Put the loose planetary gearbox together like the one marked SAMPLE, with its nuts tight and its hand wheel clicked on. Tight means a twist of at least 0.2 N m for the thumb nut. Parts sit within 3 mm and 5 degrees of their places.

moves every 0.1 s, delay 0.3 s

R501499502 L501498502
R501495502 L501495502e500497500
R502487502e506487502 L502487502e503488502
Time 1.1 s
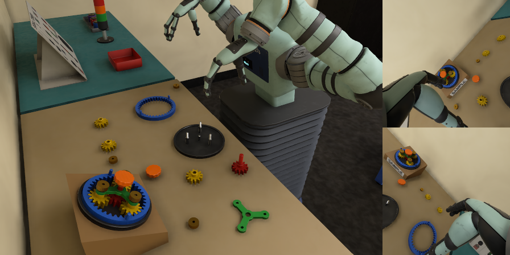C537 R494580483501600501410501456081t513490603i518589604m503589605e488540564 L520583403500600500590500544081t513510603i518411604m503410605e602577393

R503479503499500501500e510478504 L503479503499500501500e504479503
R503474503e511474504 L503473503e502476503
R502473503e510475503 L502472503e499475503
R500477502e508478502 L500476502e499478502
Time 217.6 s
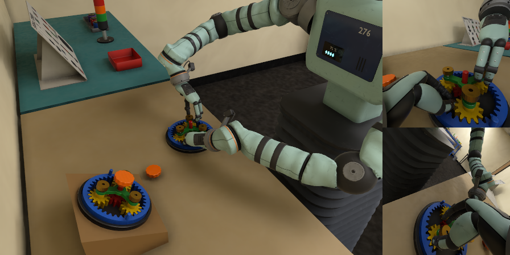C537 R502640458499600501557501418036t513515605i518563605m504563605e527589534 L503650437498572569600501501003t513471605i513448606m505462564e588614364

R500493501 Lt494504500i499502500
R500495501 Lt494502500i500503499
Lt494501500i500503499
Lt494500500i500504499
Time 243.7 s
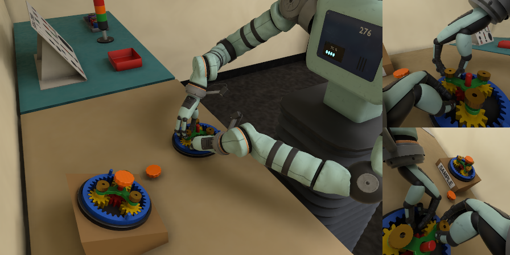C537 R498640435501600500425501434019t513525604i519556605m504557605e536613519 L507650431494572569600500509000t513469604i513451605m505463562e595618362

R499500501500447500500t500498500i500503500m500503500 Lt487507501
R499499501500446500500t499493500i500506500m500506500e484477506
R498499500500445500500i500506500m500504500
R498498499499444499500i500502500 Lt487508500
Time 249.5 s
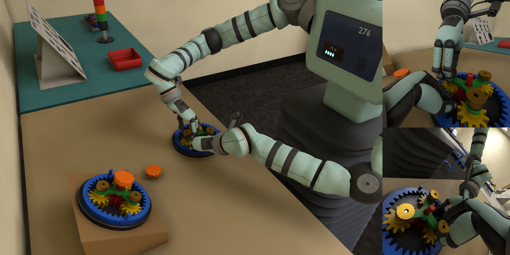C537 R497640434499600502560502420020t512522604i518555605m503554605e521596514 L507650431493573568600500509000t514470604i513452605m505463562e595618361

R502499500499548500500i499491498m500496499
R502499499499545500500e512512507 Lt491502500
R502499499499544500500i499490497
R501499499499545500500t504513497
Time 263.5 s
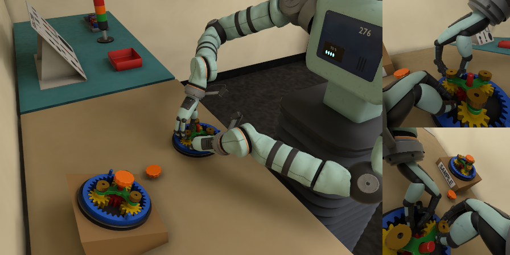C537 R497641435501600501426502433019t511523604i518555605m503553604e525596523 L507650431494573568600500509000t514469604i513452605m504464563e595618361

R501499500500458500500t501498500i500503500m500502500
R500499501500458500500t501495500i500505500m500506500
R499499501499458500500t501495500i500506500m500507500e493484501
R499499500499459500500t502496500i500504500
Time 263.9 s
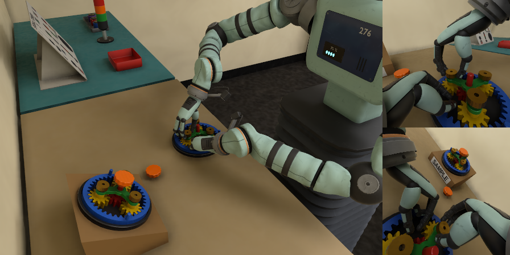C537 R498641434501600501439501421024t510520604i518557605m503556605e523591526 L507650431494573569600500509000t514469604i513452606m504464563e595618361

R499499500500457499500
R499499500500453499500t501500500
R499500500500450499500
R499500500500448499500t500503500i500498500m500499500
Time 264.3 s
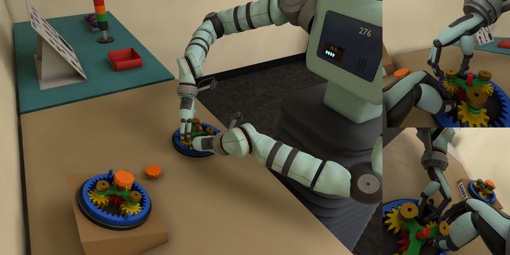C537 R498641434499600501489501401034t512516604i518562605m503562605e521587526 L507650431494573568600500509000t514469604i513451606m504464563e595618361

R500499499500447499500t500508500i500493500m500493500
R501499499500446500500t500506500i500494500m501496501
R501499499500446500500i500498499m501500500
R500498500501450500500t501508498i500497499m500499499
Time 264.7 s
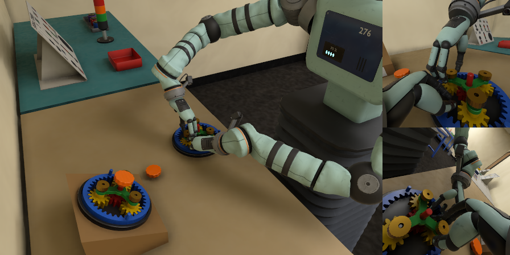C537 R497641434499600500567500426032t513517604i518562605m503561604e515587509 L507650431493573569600500509000t514469604i513452606m504464563e595618361

R500498500501476500500t501512497i500494499m500498499
R500498500501506500500
R501499501501531500500t500512497i499493499m500497500
R502499501501546500500i499493498m500497500
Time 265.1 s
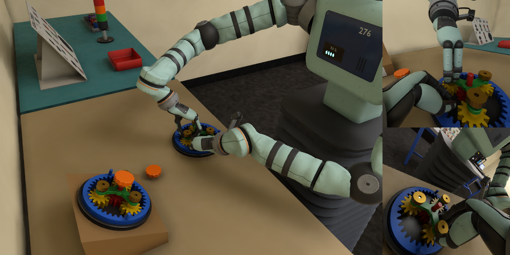C537 R498640434500600499599500489023t514522604i518557604m503558604e512585493 L507650431494572569600500509000t514469604i513452606m504464563e595618361

R501499501500552500500t502513497
R500499500500554500500 Li499498500
R501499500500554500500t504513497
R501500500499553500500
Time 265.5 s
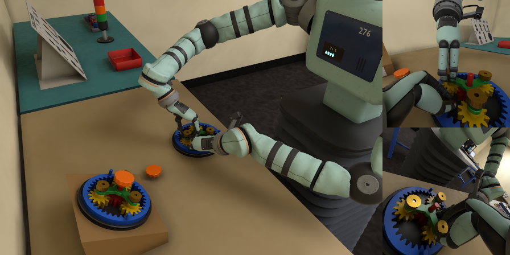C537 R498640434499600501581501442020t511522604i518555605m503555604e515587508 L507650431494573569600500509000t514469604i513452606m504464563e595618361

R501499500499549500500
R501499500499545500500
R501499499499543500500e508504512 Lt492503501
R502499499499542500500
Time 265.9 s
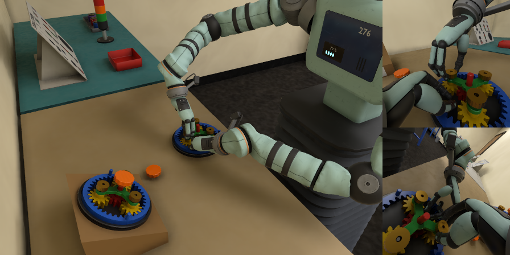C537 R497641434500600502523502403020t511523604i517555605m503554604e519586521 L507650431494573568600500509000t514469604i513451605m504464563e595618361

R501499499500543500500 Li499499501
R501499499500544501500t505509498i500494499
R501499499500537501500t502503500i500498500m500499500
R500499498500527501500t500499500i500501500m500501500
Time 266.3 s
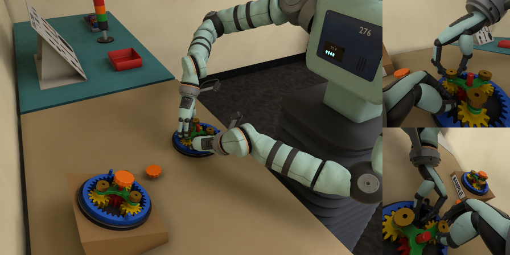C537 R497640435501600501451502413020t510523604i517556605m503555604e523589526 L507650431494573568600500509000t514469605i513451605m504464563e595617361

R500499498500515501500t500499500
Rt501499500i500502500m500502500 Lt492504500
R500500500501501500500t501498500i500503500m500503500
Rt501495500i500505500m500505500 Li499497500
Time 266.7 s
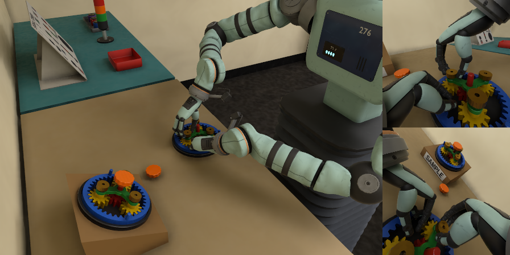C537 R497640435501600500416501446022t509521604i518556605m503556605e524596522 L507650431494573568600500509000t514469605i513452606m504464563e595617361

Rt502494500m500505500
R500499501t502496500i500503500 Lt492504500
hold
R499499501500486500500i500501500m500501500
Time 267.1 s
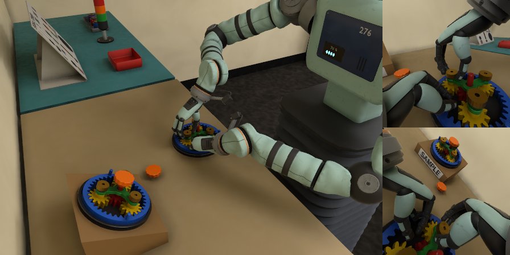C537 R497640434501600501415501448030t510518604i518560605m503560605e524596521 L507650431494573569600500509000t514469605i513452605m504464563e595618361

R499500502500466500500
R499499503500458500500
R500499502499458500500t500499500 Lt492505500
R499499501499459500500
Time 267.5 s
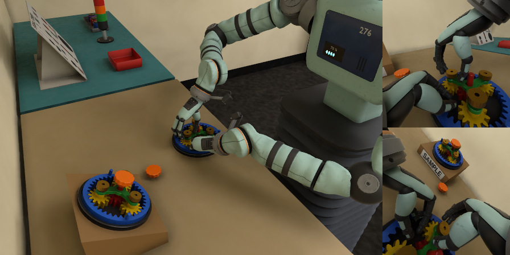C537 R497640434501600501424501435034t513516604i518563605m503563605e523592525 L507650431494573569600500509000t514469605i513452605m504464563e595618361

R499499501499461499500e493487497
R499498500499460499500
R500499500500456500500
R500499500500451500500
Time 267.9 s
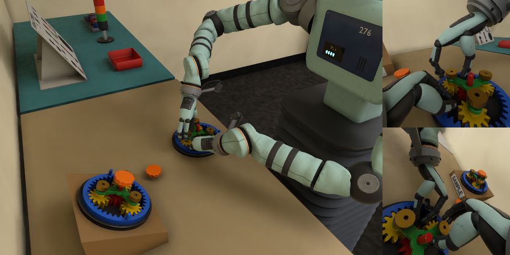C537 R497641435499600502477501403035t513516604i518563605m503563605e520584526 L507650431494573568600500509000t514470604i513452605m504464563e595618361

R500498500500447499500t500501500
R500498500500446499500t500506500i500494500m500494500
R500498500500446499500t500509500i500492500m500492500
R500499500500445500500t500504500i500498500m500499500 Lt491504500
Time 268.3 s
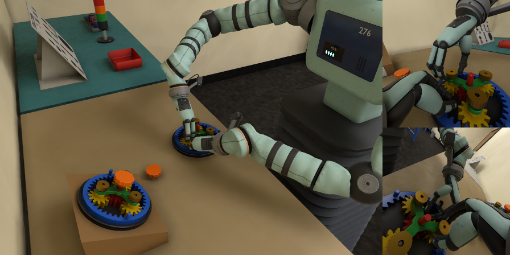C537 R498641435499600501536502407035t513515604i518563605m503563605e517584520 L507650431493573568600501509000t514470604i513452605m504464563e595618361

R499499500500446500500i500499500m500499500 Li498496501
R499499500501468500500t500499500i500496500m500496500 Lt491503500
R500499499501500500500i500496500m500496500
R501499500501527500500i500501500m500496500
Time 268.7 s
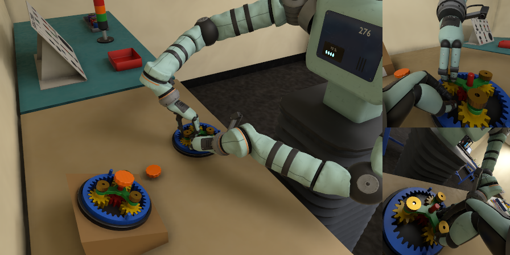C537 R498641435499600499596500472024t513521604i518558605m503558605e512584496 L507650431493573568600500509000t514470604i513452605m504464563e595618361

R500499502501546500500t500504499i500498499m500501500
R499499502500554500500t500509498i500495498m500500499 Li498496502
R499499501499555500500t501514497i500492498m500498499
R500499500499555500500i499492498m500496498 Lt491502500
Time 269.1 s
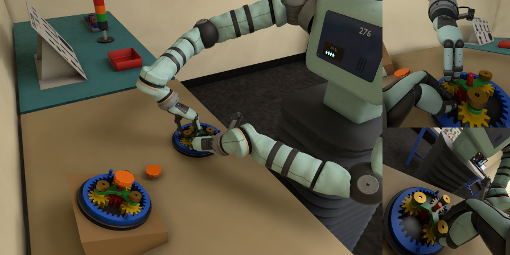C537 R498640434499600500592501462023t513520604i518557605m503554605e513585503 L507650431493573569600501509000t514470604i513452605m504464563e595618361

R500499500499555500500i499491498m501495499 Li498494501
R500499500499550500500
R500499500499545500500 Li498494500
R500499500499541500500
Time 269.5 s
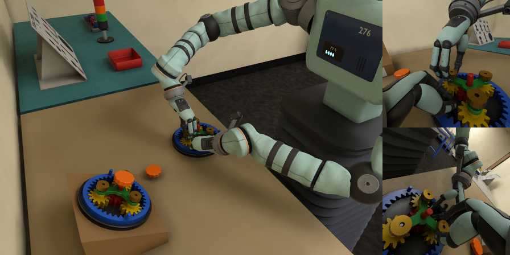C537 R497640435499600502533502406019t512524604i518556605m503555604e518584522 L507650431493573568600501509000t514470604i513453606m504464563e595618361

R501499500499539500500
R501500499500541500500
R500499499500544501500t503510497i499492498m500496498
R500499499500539501500t502505499i500497499m500498499
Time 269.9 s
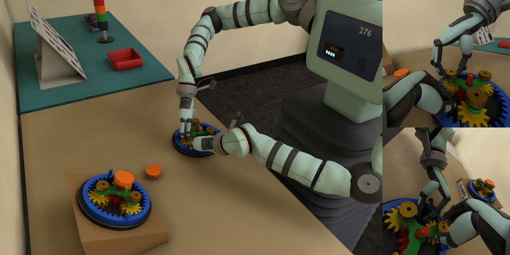C537 R497640435500600501467501406019t512523604i518555605m504554605e520584527 L507650431493572569600501509000t514469604i513451605m504464563e595618361

R499499499500529501500t501500500i500501500m500501500
R500499500500503501500t500499500
R500500500500473500500t500499500i500502500m500502500
R500500501500459500500t500498500i500503500m500502500
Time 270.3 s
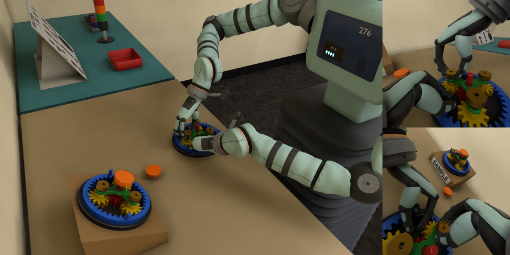C537 R497640435501600501423501436020t512523604i518555605m504555605e522590524 L507650431494573568600500509000t514469604i513451605m504464563e595618361

R500500501500457500500t500496500i500504500m500504500
R499499501500459500500t501494500i500505500m500506500
R498498501499462499500t501496500i500504500e494487497 Lt492503501
R498499501500460499500
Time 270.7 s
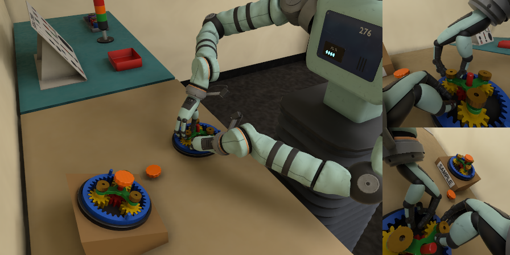C537 R498641435500600501449501414025t512520604i518558605m504557605e520584527 L507650431494573568600500509000t514469604i513451605m504464563e595618361

R499499500500455500500
R499499499500451499500
R500499500500448499500t500502500i500499500m500499500
R500499499500445499500t500506500i500494500m500494500 Lt491505500i498497501
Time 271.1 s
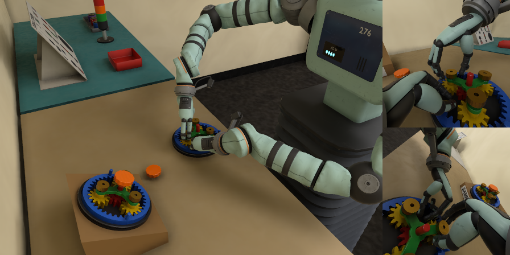C537 R497641435499600502508502400034t512516604i518562605m504563605e518581523 L507650431494573568600500509000t514468605i513451605m504464563e595618361

R500499499500445499500i500490500m500490500
R500499499500445499500t500505500i500495500m500495500
R500499500501446500500t500504500i500495500m500495500
R500499500501468500500t500501500i499498500m500500499
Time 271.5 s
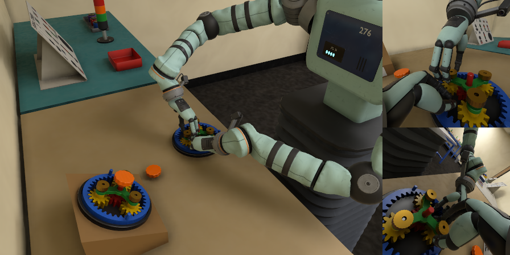C537 R498641435499600500570501428031t513518604i518561605m504561605e514583511 L507650431494573568600500509000t514469605i513451605m504464563e595618361

R501498500501500500500t500506498i499495498m500498499
R501499501501527500500t500510498i499493498m500498499
R500499501500545500500t500506499i500496499m500499500
R499499501500554500500t502507498
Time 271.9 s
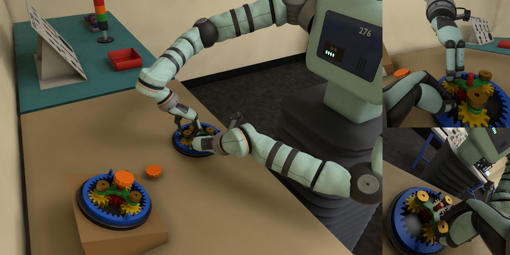C537 R498640434500600499599500488022t513521605i518556606m504554605e512583495 L507650431494572569600500509000t514469605i513452606m504464563e595618361

R499500501500556500500t503508498i500496499e510498548
R500499501499555500500t503509498i500494499m500499500
R500499501499554500500t503510498i499493498m500498499 Lt491505501
R500499501499550500500t503511497i499492498m500497499
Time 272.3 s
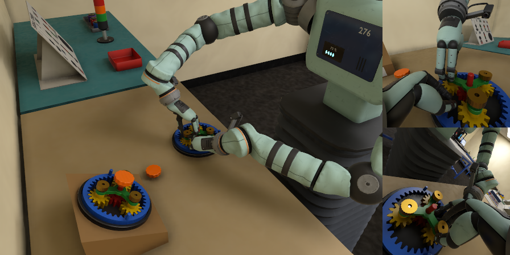C537 R497641434499600501569501427020t511522604i518555605m504554605e515583513 L507650431493573568600500509000t514469605i513452606m504464563e595618361

R501499501499545500500t502512497i499491497 Lt491505500
R502500501499541500500 Li499496500
R502500500500540500500t502511497e507512506
R501499500500541500500m500496498
